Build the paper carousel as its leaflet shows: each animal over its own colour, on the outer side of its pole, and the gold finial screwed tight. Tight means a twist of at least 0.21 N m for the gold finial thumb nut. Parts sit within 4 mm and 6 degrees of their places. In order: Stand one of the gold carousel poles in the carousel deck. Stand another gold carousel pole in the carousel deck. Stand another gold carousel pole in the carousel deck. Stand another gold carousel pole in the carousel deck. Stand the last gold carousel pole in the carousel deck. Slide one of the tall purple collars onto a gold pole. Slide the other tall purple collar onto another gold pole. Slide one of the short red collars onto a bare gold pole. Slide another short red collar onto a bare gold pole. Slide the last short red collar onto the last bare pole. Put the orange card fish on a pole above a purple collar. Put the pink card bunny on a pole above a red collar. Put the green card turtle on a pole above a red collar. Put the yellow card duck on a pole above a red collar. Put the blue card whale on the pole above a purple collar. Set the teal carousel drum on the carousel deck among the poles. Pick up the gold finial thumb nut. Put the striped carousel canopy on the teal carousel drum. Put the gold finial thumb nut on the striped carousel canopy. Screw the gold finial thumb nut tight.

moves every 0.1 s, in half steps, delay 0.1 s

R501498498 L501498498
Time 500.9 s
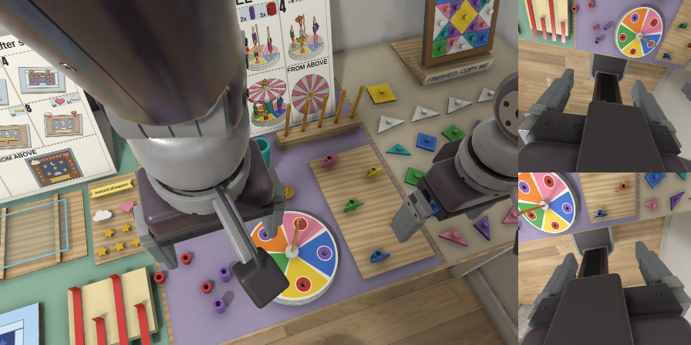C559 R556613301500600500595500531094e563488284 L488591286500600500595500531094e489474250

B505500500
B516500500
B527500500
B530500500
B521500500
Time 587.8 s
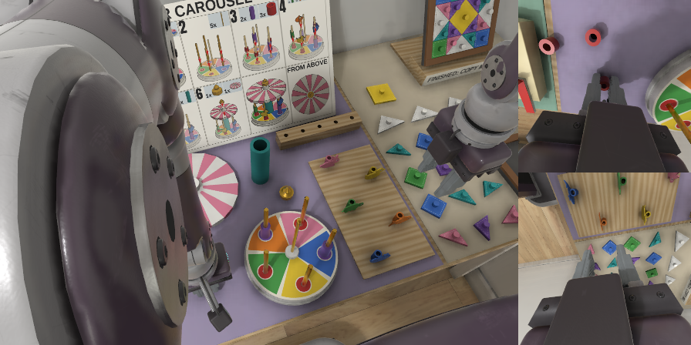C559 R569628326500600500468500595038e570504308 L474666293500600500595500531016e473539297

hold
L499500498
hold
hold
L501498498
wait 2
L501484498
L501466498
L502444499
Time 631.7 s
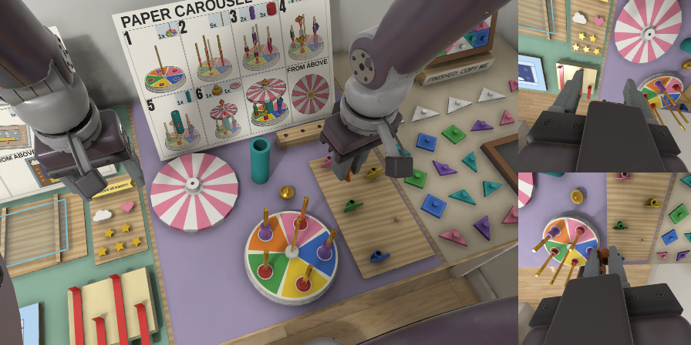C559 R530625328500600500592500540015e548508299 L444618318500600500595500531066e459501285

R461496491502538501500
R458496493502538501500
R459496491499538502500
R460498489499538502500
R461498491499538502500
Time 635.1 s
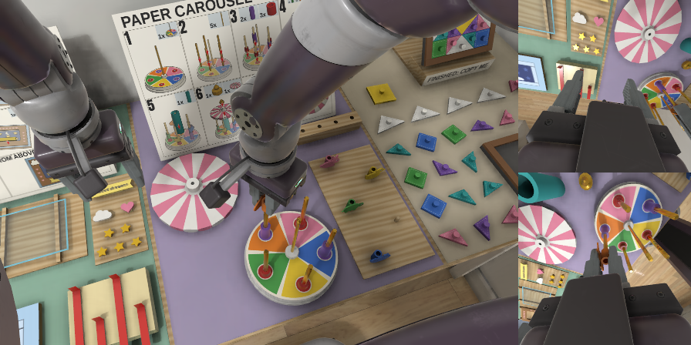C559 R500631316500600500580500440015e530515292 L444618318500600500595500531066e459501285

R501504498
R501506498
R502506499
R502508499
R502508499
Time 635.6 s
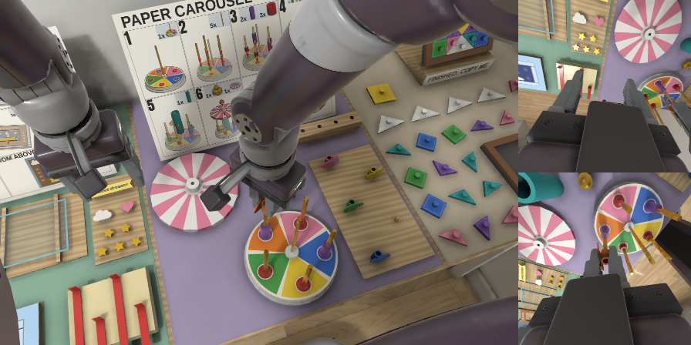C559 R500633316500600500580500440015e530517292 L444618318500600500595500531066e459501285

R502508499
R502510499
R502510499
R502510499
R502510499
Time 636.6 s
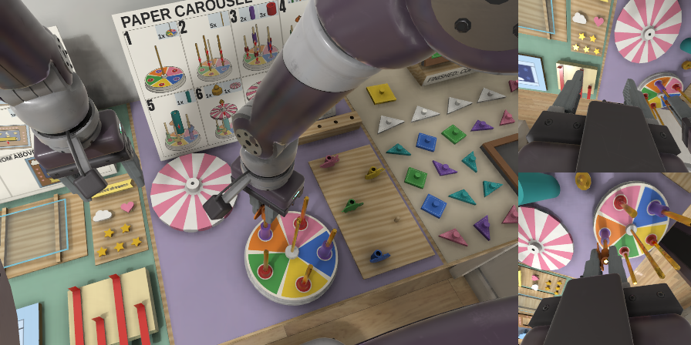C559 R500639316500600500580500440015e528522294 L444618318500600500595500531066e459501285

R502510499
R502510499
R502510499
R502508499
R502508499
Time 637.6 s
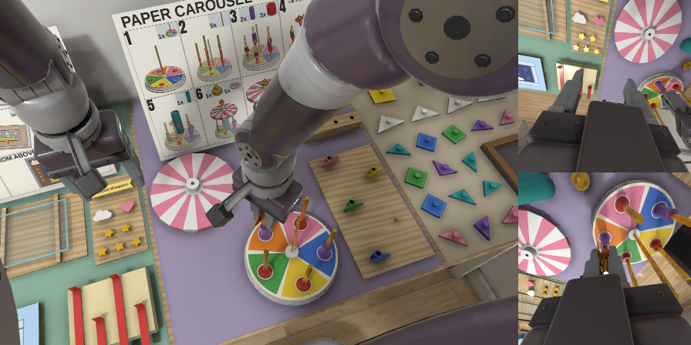C559 R500645316500600500580500441015e527527295 L444618318500600500595500531066e459501285

R502510499
R502508501
R502506499
R502506499
R502506499
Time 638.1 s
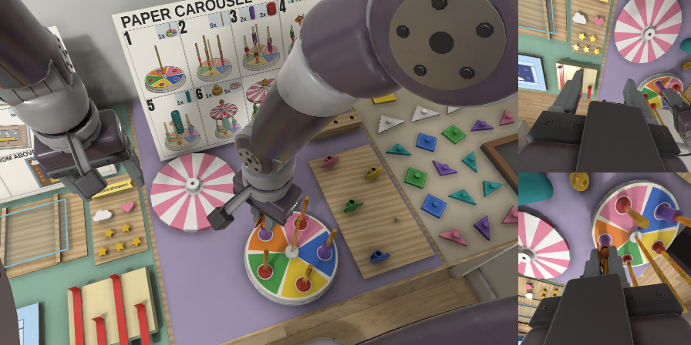C559 R500648316500600500580500440015e526529295 L444618318500600500595500531066e459501285

R502504499
R502504499
R502498499
hold
hold
hold
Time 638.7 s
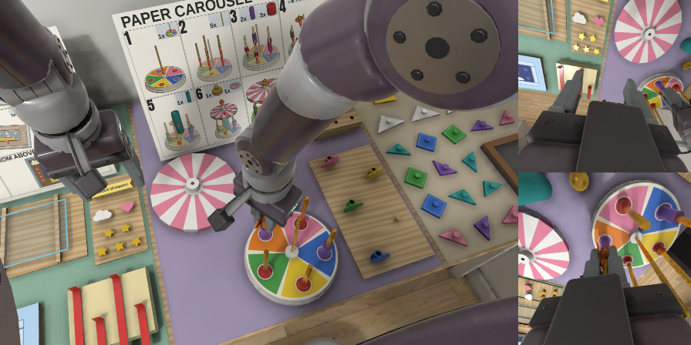C559 R500648316500600500580500440015e526529295 L444619318500600500595500531066e459501285

hold
hold
R501498498500500500519
hold
hold
hold
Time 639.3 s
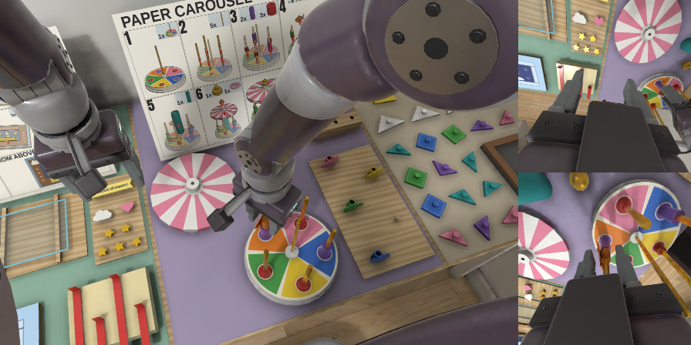C559 R500648316500600500580500441034e526529295 L444618318500600500595500531066e459501285

R502494499
R502466499
R502432499
R502414499
R503414497
R503442497
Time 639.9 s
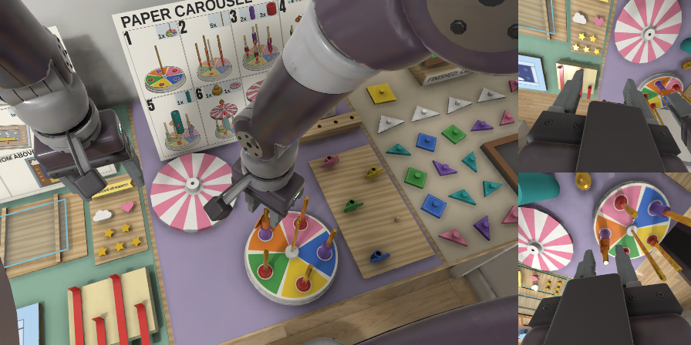C559 R500634316500600500580500441034e530516292 L444618318501600500595500531066e459501285

hold
hold
R500498500
R502496501500500500505
R509494513500506500500
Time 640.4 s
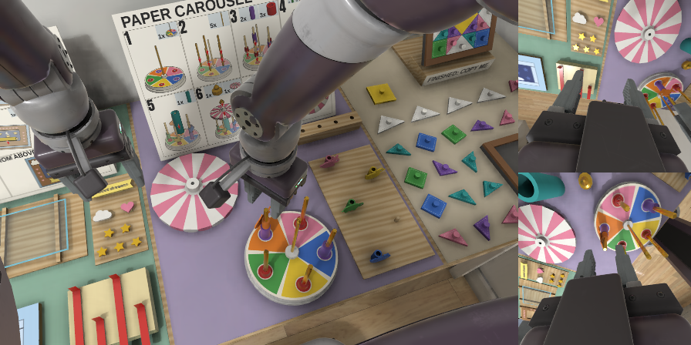C559 R500629316500600500580500441035e530514292 L444619318500600500595500531066e459501285

R517490528500512500500
R528486549500520500500
R535484566500526500500
R545492571500528500500
R554502567502528501500
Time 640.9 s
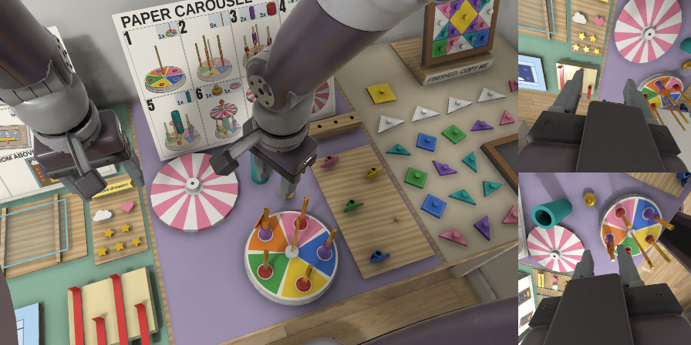C559 R506627328500600499570500428039e536514299 L444618318500600500595500531066e459501285

R559506564502528501500
R561508563501528498500
R561508565501528498500
R560512567502528499500
R555520563502526499500
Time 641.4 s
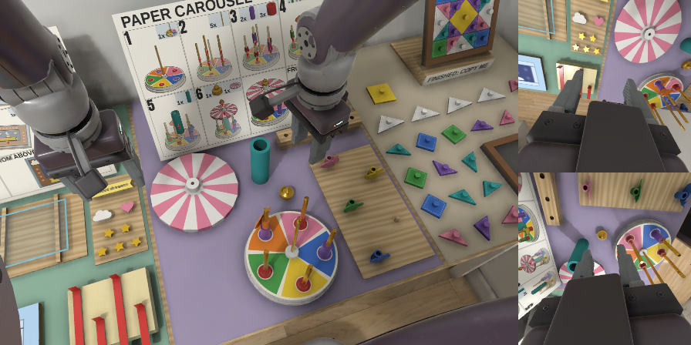C559 R520629343500600499551499414039e543516307 L444618318500600500595500531066e459501285

R553532554502524499500
R546550542502520501500
R538566529502514501500
R526570520502508499500
R516566511502504499500
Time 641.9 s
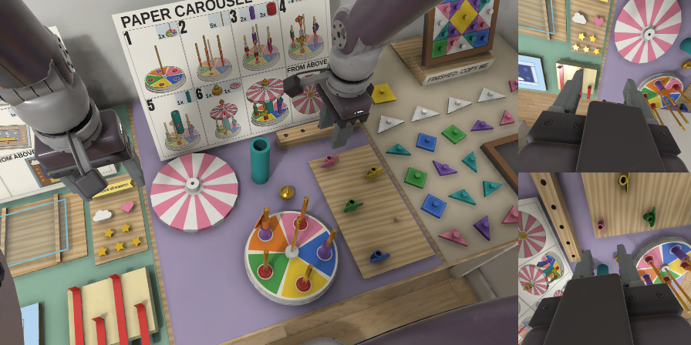C559 R532640357500600499534499406039e550528317 L444618318500600500595500531066e459501285

R509552505502502501500
R504540499
R501522496
hold
hold
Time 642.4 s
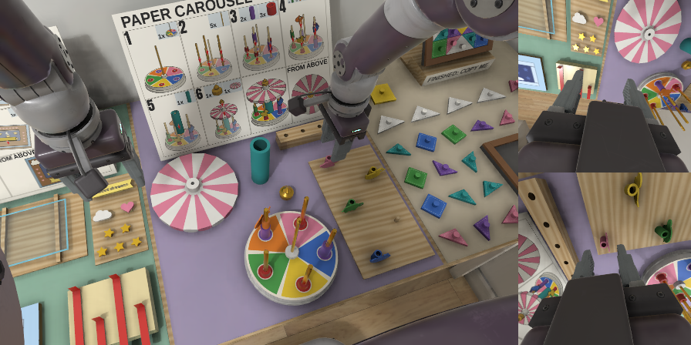C559 R535652358500600499532499405039e550539320 L444618318500600500595500531066e459501285

hold
hold
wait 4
R500506500
R502514501
R502524499
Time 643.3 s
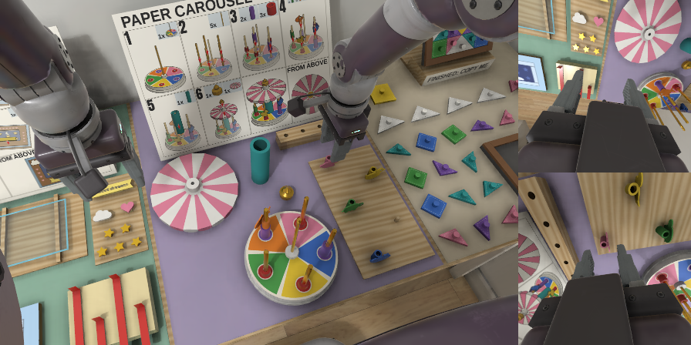C559 R534653358500600500532500405039e550540320 L444618318500600500595500531066e459501285

R500530500
R501534498
R502534499
R502526499
R501516498
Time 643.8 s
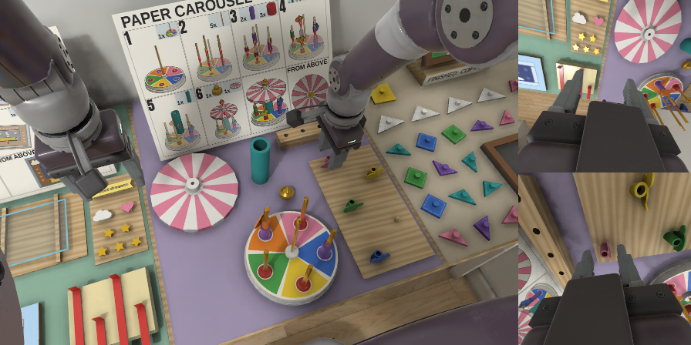C559 R535661358500600500532500405039e550547321 L444618318500600500595500531066e459501285

R501506498
hold
hold
R501498498500500500471
hold
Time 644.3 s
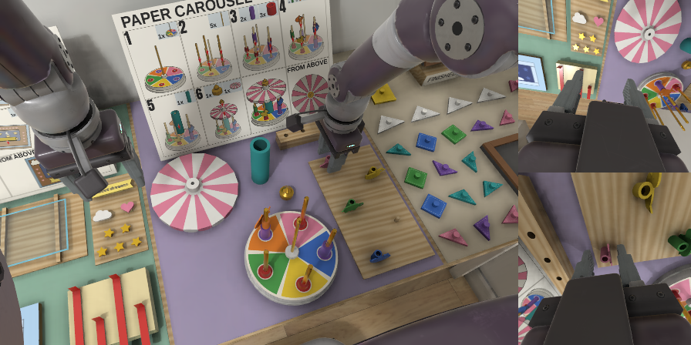C559 R534663358500600500532500405035e550549321 L444618318500600500595500531066e459501285

hold
hold
hold
hold
R502482499
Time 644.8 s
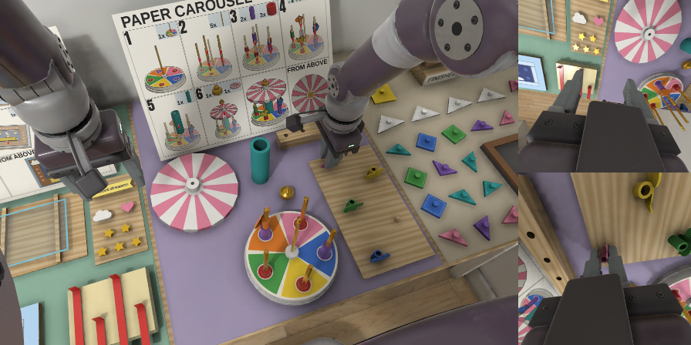C559 R534664358500600500532500405016e550549321 L444618318500600500595500531066e459501285

R502464499
R501446496500496500500
R502436492500490500500
R499444489498480499500
R496460484498470499500
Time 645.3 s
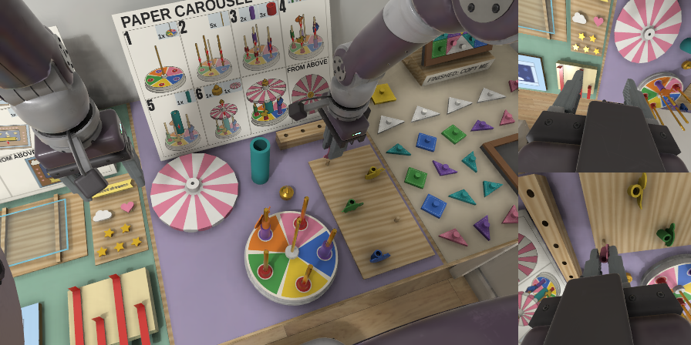C559 R535652358499600501536501407016e550540320 L444618318500600500595500531066e459501285

R495472482498462499500
R494474484500462500500
R496474484500462500500
R496474484500462500500
R496474484500462500500
